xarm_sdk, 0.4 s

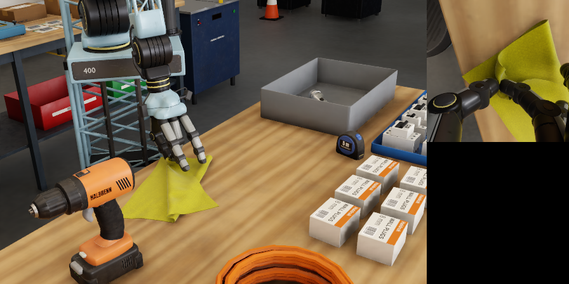R 482 155 33, 12 8 -99, 82 55 14, 0, tips 0 -11 175, 30 95 177, 0 11 178, -30 102 174. Camera 1695 116 641, -89 12 -43, 14 99 -3
arm.set_servo_cartesian([481.5, 155.4, 33.3, 171.8, 0.0, 123.9])
arm.set_gripper_position(0)
arm.move_thumb(0.0, -10.5, 175.2)
arm.move_index(30.3, 94.6, 176.6)
arm.move_middle(0.0, 11.1, 178.3)
arm.move_ring(-30.3, 101.5, 174.3)

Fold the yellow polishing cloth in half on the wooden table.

arm.set_gripper_position(137)
arm.move_thumb(0.0, -29.1, 175.6)
arm.move_index(30.3, 116.9, 162.9)
arm.move_middle(0.0, 26.3, 177.7)
arm.move_ring(-30.3, 119.7, 161.4)
